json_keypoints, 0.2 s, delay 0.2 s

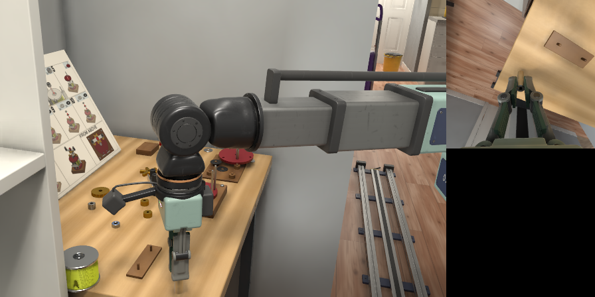R 664 287 48, 0 0 -100, 37 -93 0, 11. Base. Camera 557 847 466, 8 -93 -36, -99 -10 4
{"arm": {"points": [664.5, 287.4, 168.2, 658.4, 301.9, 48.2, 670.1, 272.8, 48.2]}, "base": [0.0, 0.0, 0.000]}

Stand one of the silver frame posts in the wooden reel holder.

{"arm": {"points": [667.8, 249.8, 193.3, 663.1, 262.9, 73.3, 672.1, 236.5, 73.3]}, "base": [0.0, -0.2, 0.000]}
